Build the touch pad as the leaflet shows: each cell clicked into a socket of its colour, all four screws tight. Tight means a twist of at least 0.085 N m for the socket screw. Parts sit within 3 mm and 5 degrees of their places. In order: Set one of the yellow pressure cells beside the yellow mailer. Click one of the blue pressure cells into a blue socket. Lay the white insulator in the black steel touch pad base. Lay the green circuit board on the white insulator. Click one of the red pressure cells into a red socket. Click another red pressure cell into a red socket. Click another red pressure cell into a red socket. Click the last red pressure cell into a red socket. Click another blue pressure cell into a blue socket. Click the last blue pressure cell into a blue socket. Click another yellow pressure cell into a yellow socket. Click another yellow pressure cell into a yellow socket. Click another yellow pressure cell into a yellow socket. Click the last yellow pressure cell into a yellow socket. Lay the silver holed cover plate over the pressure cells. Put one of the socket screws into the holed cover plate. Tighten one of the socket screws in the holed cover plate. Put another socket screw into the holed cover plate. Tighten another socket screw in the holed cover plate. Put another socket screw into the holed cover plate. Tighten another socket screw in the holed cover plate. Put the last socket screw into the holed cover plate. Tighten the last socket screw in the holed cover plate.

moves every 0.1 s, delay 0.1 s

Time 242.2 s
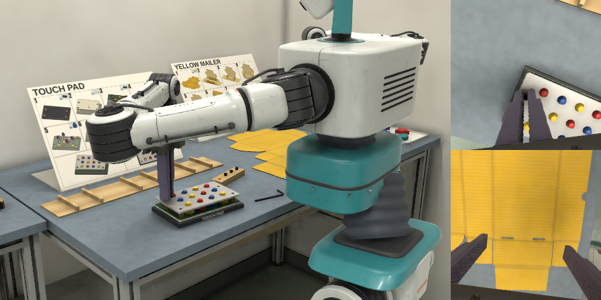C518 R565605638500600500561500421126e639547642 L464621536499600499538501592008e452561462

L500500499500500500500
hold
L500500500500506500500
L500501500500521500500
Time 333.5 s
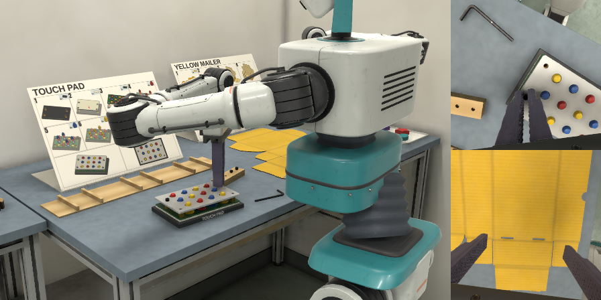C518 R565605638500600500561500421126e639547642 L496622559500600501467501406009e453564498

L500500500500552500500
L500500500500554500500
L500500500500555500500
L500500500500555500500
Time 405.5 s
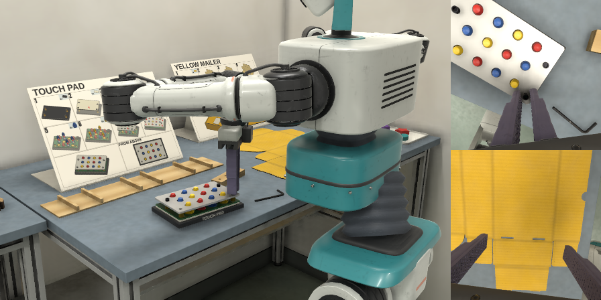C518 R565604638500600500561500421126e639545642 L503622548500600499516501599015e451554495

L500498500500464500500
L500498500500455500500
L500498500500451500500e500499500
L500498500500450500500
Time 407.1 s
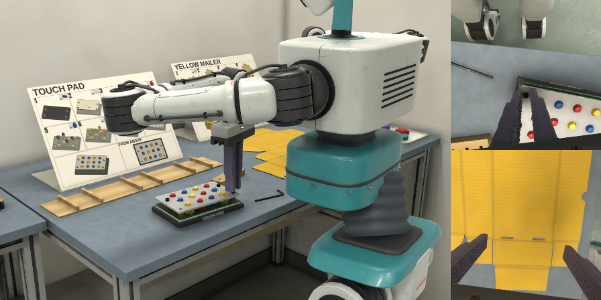C518 R565605638500600500561500421126e639545642 L505621547500600501454501411015e451558495

L500503500500450500500
L500503500500452500500
L500502500500460500500
L500502500501470500500
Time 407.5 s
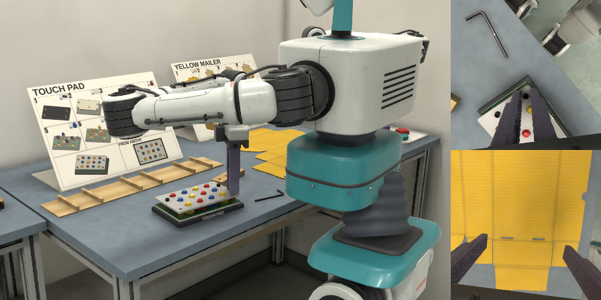C518 R565604638500600500561500421126e639546642 L505622548499600500531501405015e452561495

L500501500501483500500
hold
L500500500
hold
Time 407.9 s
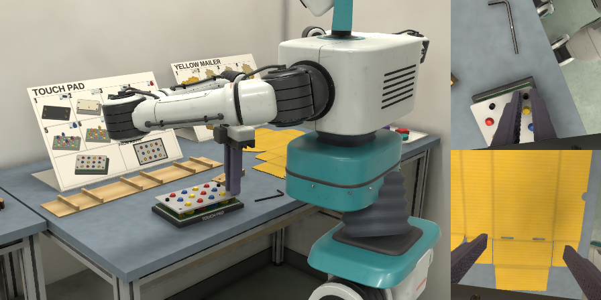C518 R565604638500600500561500421126e639546642 L505622548499600501545501411015e452562494

L500500500500501500496
hold
hold
L500500500500500500497
hold
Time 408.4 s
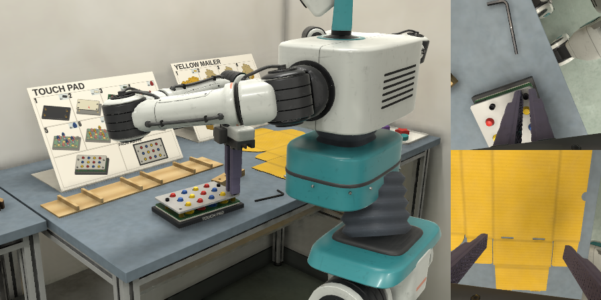C518 R565604638500600500561500421126e639546642 L505622548499600501545501411010e452562494

hold
L500500500500502500500
L500500500500511500497
L500500500500523500500
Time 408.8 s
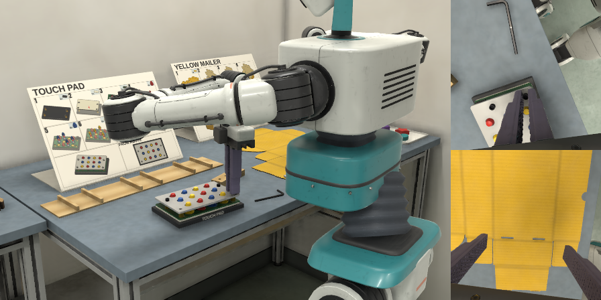C518 R565604638500600500561500421126e639546642 L505622548499600501542501409009e452561494

L500501500500536500500
L500501501500545500500e499493501
L500501500500549500500
L500501500500550500500
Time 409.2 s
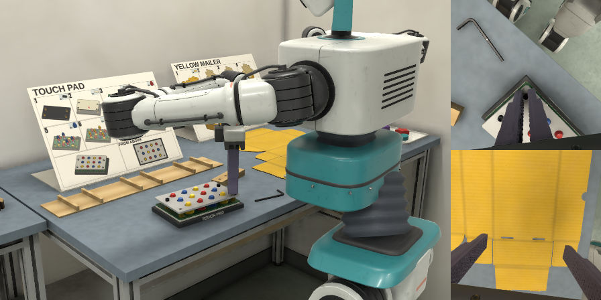C518 R565605638500600500561500421126e639546642 L505622547500600501485501401009e451559494

L500501500499550500500
L500501500499550500500
L500500500500550500500
L500500500500550500500e499494500
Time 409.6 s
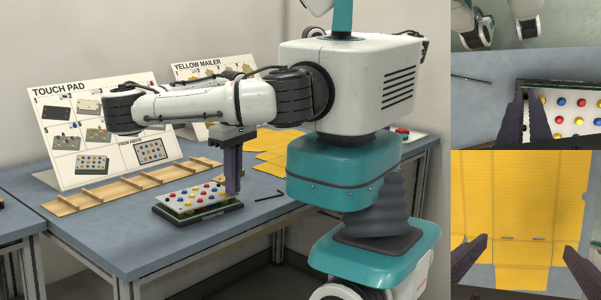C518 R565604638500600500561500421126e639546642 L505622547501600500427501431009e451558495

L500500500500550500500
L500500500500550500500
L499500500500550500500
L499500500500550500500
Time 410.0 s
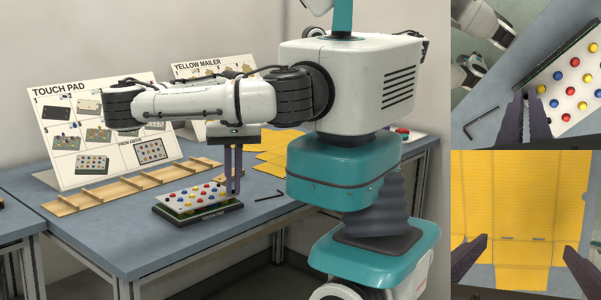C518 R565604638500600500561500421126e639546642 L504622547501600500400501500009e451556495

L499500500500550500500e500494501
L500499500500550500500
L500499500501550500500
L500500500501550500500
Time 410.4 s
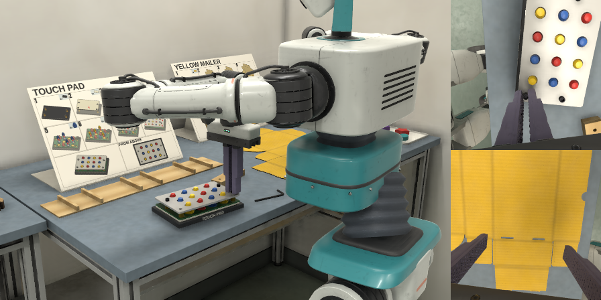C518 R565605638500600500561500421126e639546642 L504622547501600499428501569009e451555495

L499500500500550501500
L499500500500548501500e500494501
L499500500500540500500
L499500500500530500506
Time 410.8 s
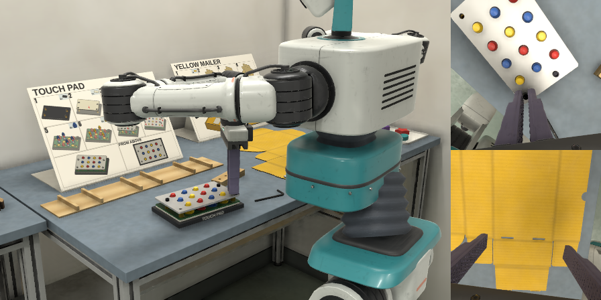C518 R565604638500600500561500421126e639545642 L503622548500600499502501600009e451553495

L499499500500517500500
hold
hold
L500500500
